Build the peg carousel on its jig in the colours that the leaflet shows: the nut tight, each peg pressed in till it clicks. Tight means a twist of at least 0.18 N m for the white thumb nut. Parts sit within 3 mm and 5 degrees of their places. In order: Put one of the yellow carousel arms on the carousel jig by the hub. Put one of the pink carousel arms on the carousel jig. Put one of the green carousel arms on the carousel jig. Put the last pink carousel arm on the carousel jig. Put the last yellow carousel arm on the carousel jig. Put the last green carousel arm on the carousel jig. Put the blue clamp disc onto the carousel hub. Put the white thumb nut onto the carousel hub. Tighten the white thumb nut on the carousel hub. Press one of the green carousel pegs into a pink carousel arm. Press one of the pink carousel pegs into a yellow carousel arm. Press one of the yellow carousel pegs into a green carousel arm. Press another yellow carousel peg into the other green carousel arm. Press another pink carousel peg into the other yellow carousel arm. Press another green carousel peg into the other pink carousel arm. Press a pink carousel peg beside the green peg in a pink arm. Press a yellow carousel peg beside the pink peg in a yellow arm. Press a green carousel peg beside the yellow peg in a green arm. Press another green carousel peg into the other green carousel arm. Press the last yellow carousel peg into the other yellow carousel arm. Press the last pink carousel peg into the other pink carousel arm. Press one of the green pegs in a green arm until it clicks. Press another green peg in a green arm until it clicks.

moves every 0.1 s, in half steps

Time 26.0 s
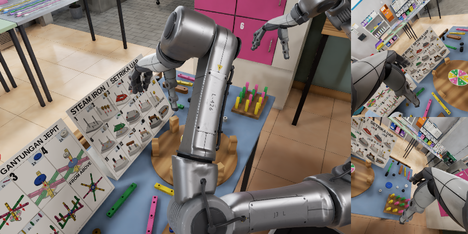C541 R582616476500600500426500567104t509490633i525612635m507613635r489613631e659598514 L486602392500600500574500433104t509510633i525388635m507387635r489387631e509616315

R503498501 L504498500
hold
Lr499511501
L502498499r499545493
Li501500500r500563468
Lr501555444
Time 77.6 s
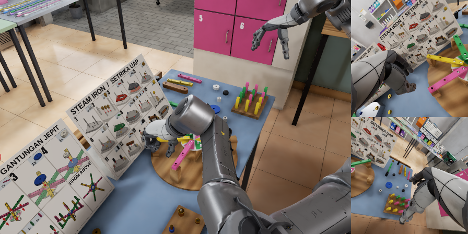C541 R582616476500600500426500567104t509490633i525612635m507613635r489613631e659598514 L485655392498600501584502445032t515473634i525425635m507425635r489456571e526600289

L495498445499532498500
L494496443500532500500
L491494442500532500500
L489494439499530498500
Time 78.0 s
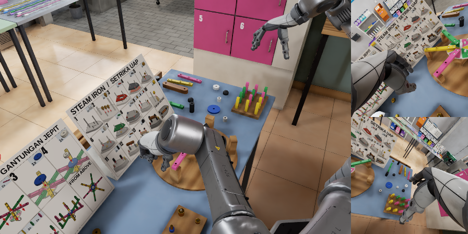C541 R582616476500600500426500567104t509490633i525612635m507613635r489613631e659598514 L483655379499600501568502426032t515473634i525425635m507425635r489456571e534603277

L489496434499530498500
L488498430499532498500
L489496427499530498500
L488494433498524501500
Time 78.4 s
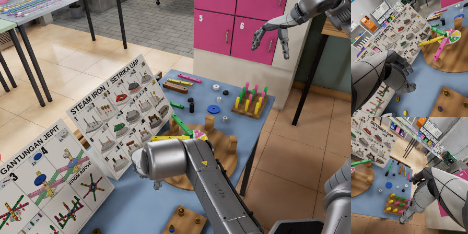C541 R581616476500600500426500567104t509490633i525612635m507613635r489613631e659598514 L480654364500600501549501413032t515473634i525425635m507425635r489456571e542605269

L488496437498518501500
L491498450499510498500e512512488
L493498462
L496496474
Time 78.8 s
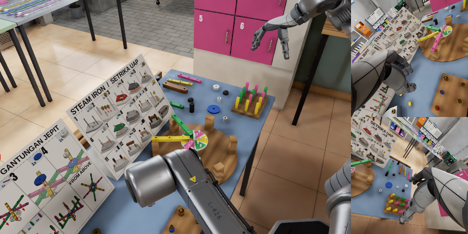C541 R581616476500600500426500567104t509490633i525612635m507613635r489613631e659598514 L477654353500600501541501409032t515473634i525425635m507425635r489456571e547607265

L498496485498500501500
L500496493
hold
hold
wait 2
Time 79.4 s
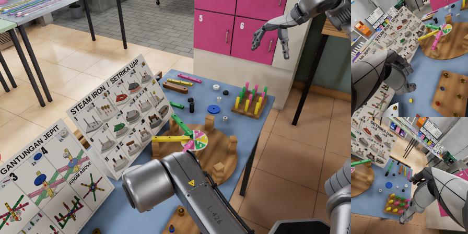C541 R581616476500600500426500567104t509490633i525612635m507613635r489613631e659598514 L477654350500600500541500409032t515473634i525425635m507425635r489456571e547607264

L504498502
hold
L504496502
hold
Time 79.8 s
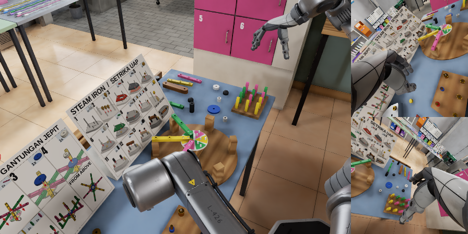C541 R581616476500600500426500567104t509490633i525612635m507613635r489613631e659598514 L477654351500600500541500409032t515473634i525425635m507425635r489456571e547607264

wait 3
Rr500491501
Rr499460495
Ri501500500r500434467
Rr500444446
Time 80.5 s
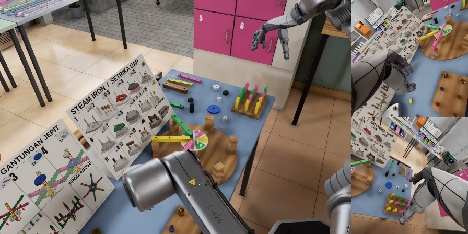C541 R581616476500600500426500567104t509490633i525612635m507613635r487571625e659598514 L477654351500600500541500409032t515473634i525425635m507425635r489456571e547607264

Rr502472451
Rr501494474
Rr501498491
Rr500500494
